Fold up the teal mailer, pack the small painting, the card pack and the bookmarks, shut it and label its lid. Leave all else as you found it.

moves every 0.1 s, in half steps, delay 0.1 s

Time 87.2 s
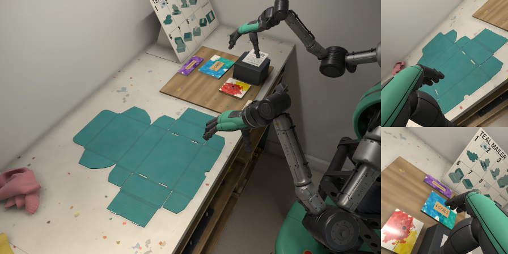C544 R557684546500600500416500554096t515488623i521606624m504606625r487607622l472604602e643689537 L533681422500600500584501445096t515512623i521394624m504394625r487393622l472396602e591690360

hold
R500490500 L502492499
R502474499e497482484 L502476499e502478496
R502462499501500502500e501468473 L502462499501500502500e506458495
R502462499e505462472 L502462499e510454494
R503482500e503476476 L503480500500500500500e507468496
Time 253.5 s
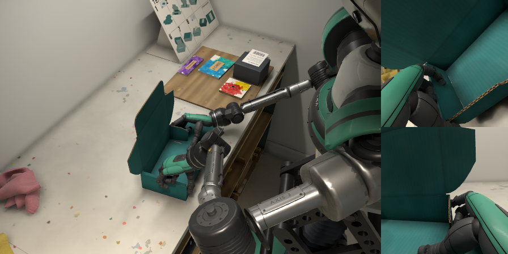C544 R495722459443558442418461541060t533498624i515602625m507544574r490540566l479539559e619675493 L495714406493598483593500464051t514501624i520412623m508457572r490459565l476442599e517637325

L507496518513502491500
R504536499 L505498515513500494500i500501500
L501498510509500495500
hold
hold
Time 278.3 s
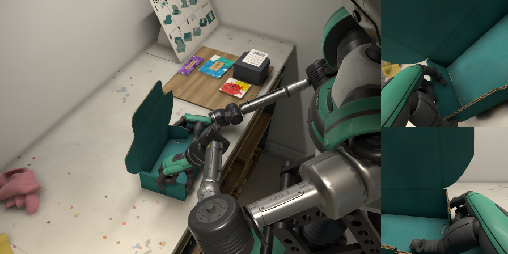C544 R495725461443560444418458539057t548501621i520603625m507544574r490540566l480540559e617674494 L494714406496598481596498472044t512494623i522413623m507457572r490459565l476428608e517638326

hold
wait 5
Ri501506498
hold
hold
Ri500503499
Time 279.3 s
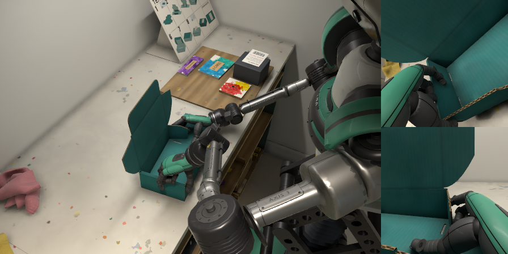C544 R495725461444560444417459538060t548502621i521609623m507544574r490540566l480540558e617674495 L494714406496598481596498472044t512494623i522413623m507457572r490459565l476428608e517638326

hold
Ri501503499
hold
Ri501502499
Ri500503499
hold
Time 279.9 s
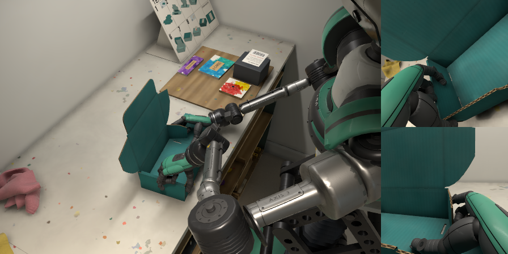C544 R495725461444560444417458538061t548502621i521613621m507544574r490540566l480540558e617674495 L494714406496598481596498472044t512494623i522413623m507457572r490459565l476428608e517638326

Ri500503498
hold
Lt500502500l500497501
Lt500503500
Lt499504500l500497501
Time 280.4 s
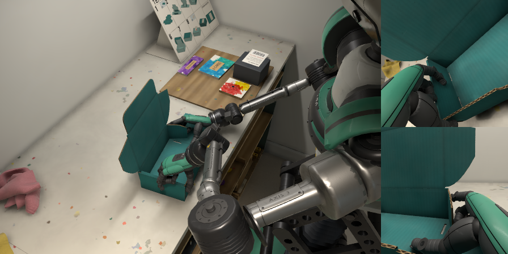C544 R495725461444560444417458538062t548503621i521616619m507544574r490540566l480540558e617674495 L494714406496598481596498472045t511496623i522413623m507457571r490459565l476425609e517638326

Ll499497500
Lt500499500i500499500l499497500
Lt501495500l499497500
hold
hold
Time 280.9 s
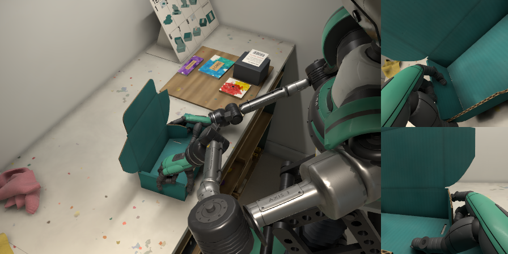C544 R495725461443560444418458538062t548503621i521616619m507544574r490540566l480540558e617674494 L494714406496598481596498472046t511496623i522413623m507457571r490459565l475421609e517638327

R502528496
Lt502498500l500499500
Lt502497500
Lt503496501
Lt503495501l500499500
Lt503495501
Lt502495500
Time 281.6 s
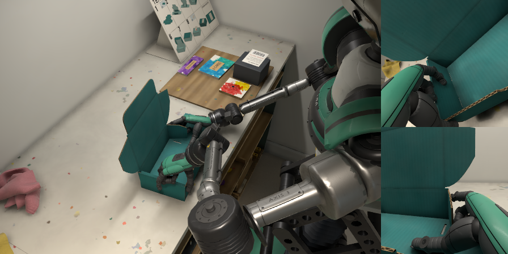C544 R495725461444560444417458538062t548503621i521616619m507544574r490540566l479540558e617674495 L494714406496598481596498472045t512495624i522413623m507457571r490459565l475420609e517638326

hold
hold
Ri500490505
hold
Ri500487505
Ri500488504
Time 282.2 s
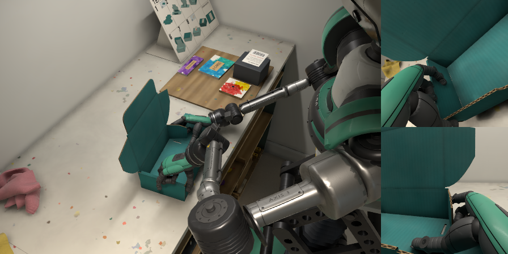C544 R495725461443560444418458538059t548503621i521610622m507544574r490540566l479540558e617674494 L494714406496598481596498472044t513494624i522413623m507457571r490459565l475420609e517638326

hold
hold
hold
hold
hold
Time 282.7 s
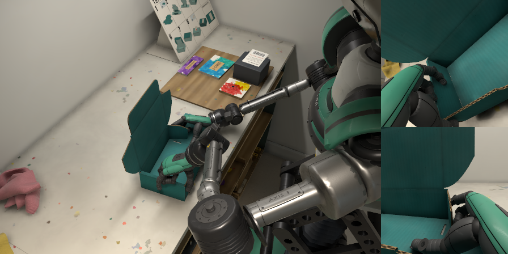C544 R495725461443560444418458539057t548502621i521604625m507544574r490540566l480540558e617674494 L494714406496598481596498472044t513494624i522413623m507457571r490459565l475420609e517638326

hold
Lt499505500l500499500
Lt499507500
Lt499508500
hold
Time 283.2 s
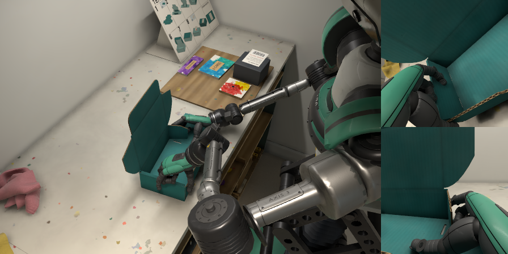C544 R495725461443560444418458539058t548501621i521604625m507544574r490540566l480540558e617674494 L494714406496598481596498472051t512501624i522413623m507457571r490459565l475419609e517638327

Lt500498500l500499500
Lt502492500
Lt503489499
Lt505488499
Lt506489499l500499500
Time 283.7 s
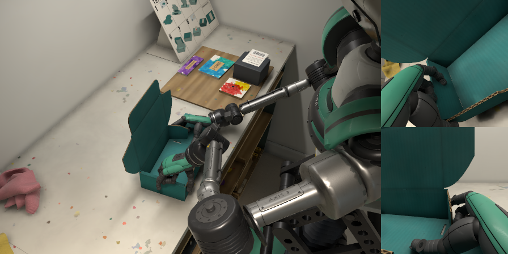C544 R495725461443560444418458539058t548502621i521604625m507544574r490540566l480540558e617674494 L494714406496598481596498472044t514494623i522413623m507457571r490459565l475418609e517638327

Lt506494500
hold
hold
L494508502496500501500
L496512501491500502500
L497516503490500501500t499505501l500499500
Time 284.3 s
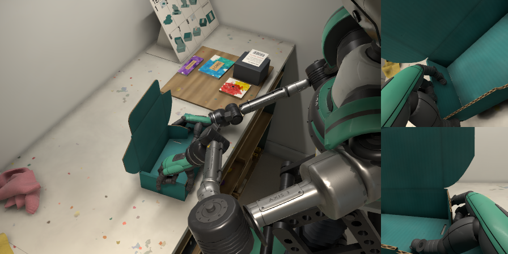C544 R495725461443560444418458539057t548502621i521604625m507544574r490540566l480540558e617674494 L494714406496598480596498471043t516494623i522413623m507457571r490459565l475417609e517638327

L497518503492500499500t496506501
L498522501t494505501
L498524501495500497500t498502500l500499500
L498528501493500495500t502499500
L498532501493500495500t504498500
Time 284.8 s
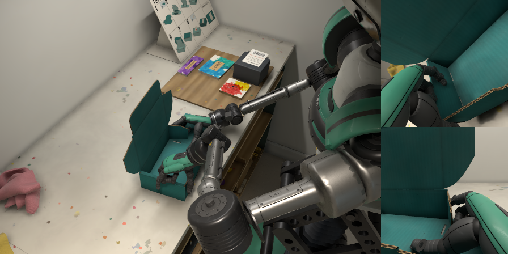C544 R495725461443560444418458538057t548502621i521604625m507544574r490540566l479540559e617674494 L494714406492597475596501472048t513500624i523415623m508457570r490459565l474416609e516639330

Lt503498500l500499500
Lm499500501
Ll500499500
Lt501498500l500499500
Lt500504500i500499500m500500501
Lt499507500i500499500l500499500
Lt498509499i500501500m500500501l500499500
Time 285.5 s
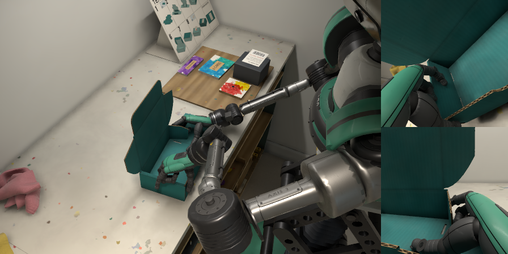C544 R495725461443560444418458538057t547502621i521604625m507544574r490540566l479540559e617674494 L494714406491596475596502472048t516500624i523416623m509458569r490459565l474414609e516639331

Lt499502500i499500500m499500501l500498500
Lt500498500i499500500
Li499500500l499497499
Lt501498500i500499500l499496499
Li500499500m499500500l499497499
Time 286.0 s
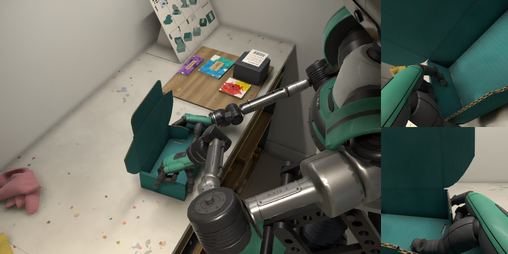C544 R495725461443560444418458539057t548502621i521604625m507544574r490540566l479540559e617674494 L493715406491596474596502473051t515503624i523416623m510458569r490459565l474411609e516639331

Li500499500l500498500
Li499500500l500498499
Li499500500l500498499
hold
Ll499496499
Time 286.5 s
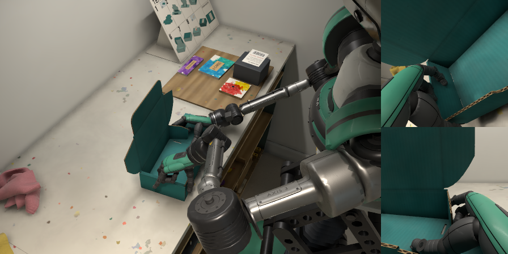C544 R495725461443560444418458539057t548502621i521604625m507544574r490540566l479540559e617674494 L493715406491596474596502473050t516502624i523416623m510458569r490459565l473409608e516639331

Ri501500500
Ri501497501
Ri501493502
Ri502493502
Ri502493502
Ri502493502 Lm500500501
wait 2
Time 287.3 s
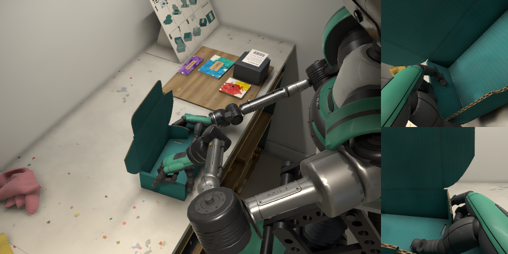C544 R495725461443560444418458539056t548502621i521602625m507544574r490540566l480540559e617674494 L493715407491596474596502472050t516502624i523416623m511458569r490459565l472405607e516640331

Lm499500500
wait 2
L503530497
L503534497
L505536496
L506540495i500499500
L506544495
L506546495
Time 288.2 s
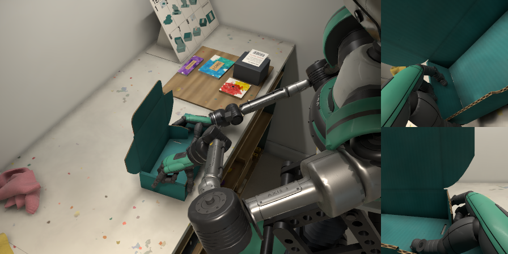C544 R495725461443560444418458539056t548502621i521603625m507544574r490540566l480540559e617675494 L493715407490596474596503472050t516502624i523416623m511458568r490459565l472405607e516640331

Lm500500501
hold
hold
L506536495498502486500e502502499
L508528493503502485500e501498492
L505520493504502486500
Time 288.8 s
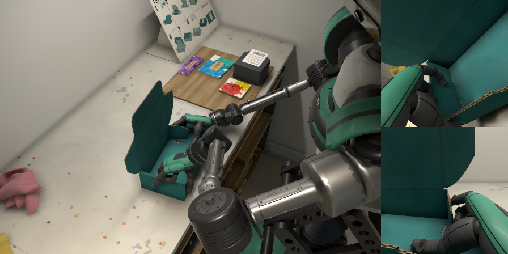C544 R495725461443560444418458539057t548502621i521602625m507544574r490540566l480540559e617675494 L494715407491597476596502472051t516502624i523415623m510458569r490459565l472405607e516639330

L505510493504502489500
L503502495505500490500m500500499
L502496496506500492500m500500499
L499494498
Lt499499500
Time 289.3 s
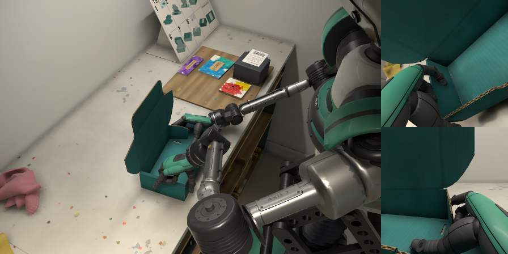C544 R495725461443560444418458539057t548501621i522602625m507544574r490540566l480540558e617675494 L495714406496598481596499471051t516502624i523415623m510458569r490459565l472405607e517638327

hold
hold
L495502497497498500500
L492500494493498501500
L493500495
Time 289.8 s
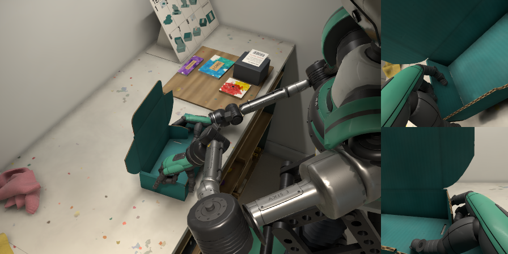C544 R495725461443560444418458539057t548501621i522602625m507544574r490540566l480540558e617675494 L495713406496598479596498472050t515501624i524415623m510458569r490459565l472405607e517638327

hold
hold
L495506497504500499500
L496508495509500498500
L497512497509500498500
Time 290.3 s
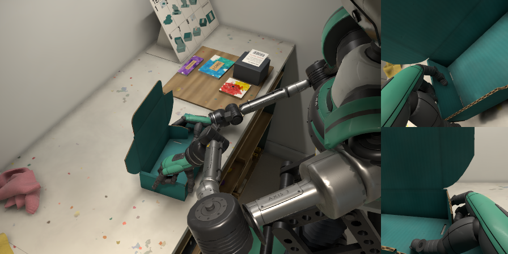C544 R495725461443560444418458539057t548501621i522602625m507544574r490540566l480540558e617675494 L494714405496598481596498471050t515501624i524416623m510458569r490459565l472405607e517638326

L496516498
L496518498
L499520498m500500501
L499524498
L500528497t501500501
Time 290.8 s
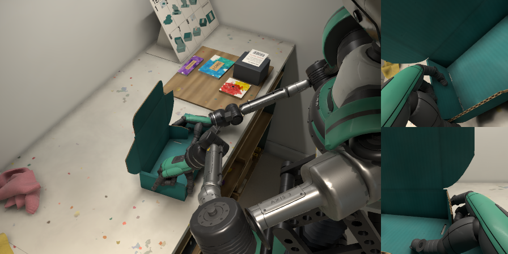C544 R495725461443560444418458539056t548502621i522602625m507544574r490540566l480540559e617675494 L494715406495598483596500471049t514502624i524417623m511458568r490459565l472405607e518639325

L500528497t501499501
Lm500500501
L500528497t501495501
Lt501494501
hold
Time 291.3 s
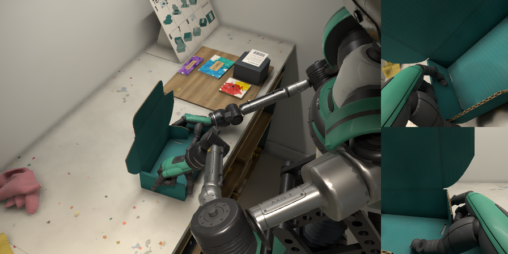C544 R495725461443560444418458539056t548502621i522602625m507544574r490540567l480540559e617675494 L494715406494598484596501471050t515503624i524417623m511458567r490459565l472405607e518639325

R502528499 L500522497495498494500
L500516497
L500512497495500494500
R503528500 L500506497493500495500t500503499
L499502496493500498500e495492510
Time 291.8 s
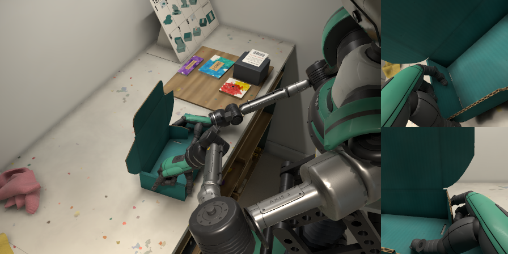C544 R495725461443560444418458539056t548502621i522602625m507544574r490540566l480540558e617675494 L494715405495598481596499471047t515499625i524416623m511458568r490459565l472405607e517639326

L496500495t501502499i499500500
L495504494496498498500t500502499i498501500
L495508494t500501500i498500500
L496508493497498500500t499500500
hold
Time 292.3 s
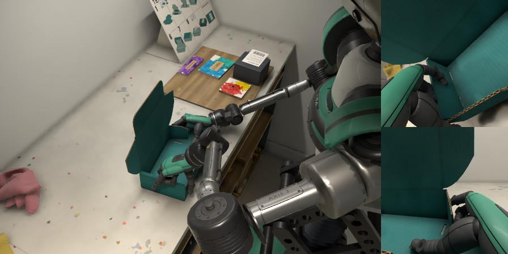C544 R495725461443560444418458539056t548501621i522601625m507544574r490540566l480540558e617675494 L494714405495598479596498471051t515503624i525415623m511458568r490459565l472405607e517638327

Li498500500
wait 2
L495502494
L495498494
L495494494
L495492494
hold
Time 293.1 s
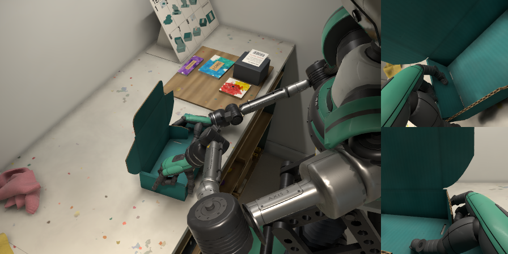C544 R495725461443560444418458539056t548501621i522601625m507544574r490540566l480540558e617675494 L494714405496597478596498470051t514502624i526415623m511458568r490459565l472405607e517637327

hold
Li498501500
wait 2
L493504495
L493508495
L495512494
L495514494
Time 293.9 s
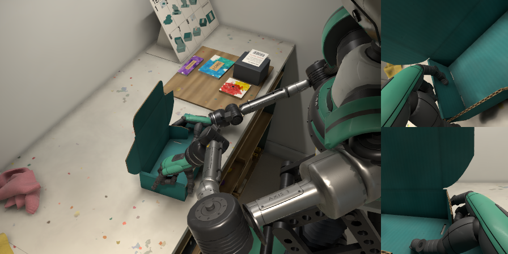C544 R495725461443560444418458539056t548501621i522601625m507544574r490540566l480540558e617675494 L494713405495597478596498471050t514502624i526416623m511458568r490459565l472405607e517637327

L495512494
hold
hold
L498500494494498505500
L498494494490498513500
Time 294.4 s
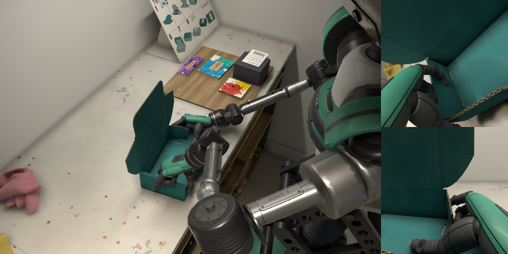C544 R495725461443560444418458539056t548501621i522601625m507544574r490540566l480540558e617675494 L494714405494597478596499471050t514502624i526416623m511458568r490459565l472405607e517638327

R503528500 L496492498487496522500
L494494500485494529500i497500500
L493496498490496522500
hold
hold
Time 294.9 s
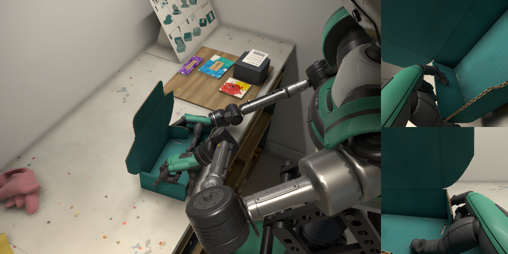C544 R494725461443560444418458539056t549501621i522601626m507544574r490540566l480540558e617675493 L494713405478593469595513470050t514502624i527416623m511458568r490459565l472405607e516640333

Li498499500
L493502495
L495506494
L495512494500496500500
L495516494
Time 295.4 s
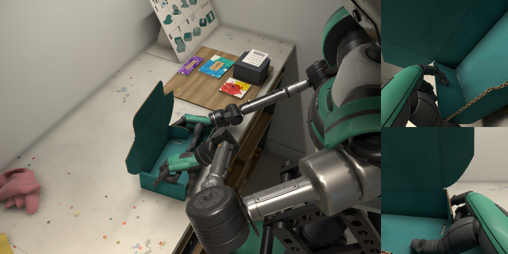C544 R494725461443560444418458539056t549501621i522601626m507544574r490540566l480540558e617675493 L493713405477593470595514471050t515502624i527416623m511458568r490459565l472405607e516640333

L496518495e500502503
L498520494i498500500e500500503
L496518493502498499500
L498520494
L498524494
